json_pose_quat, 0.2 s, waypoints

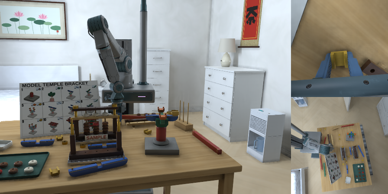R 334 -17 773, 0 0 -100, -79 61 0, 31. Base. Camera 1716 80 1217, -98 5 -20, 5 100 1
{"arm": {"position": [0.334, -0.017, 0.773], "rotation": [0.000, 0.443, -0.897, -0.002], "gripper": 0.031}, "base": [0.000, 0.000, 0.000]}

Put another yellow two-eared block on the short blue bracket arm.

{"arm": {"position": [0.335, -0.017, 0.786], "gripper": 0.026}}
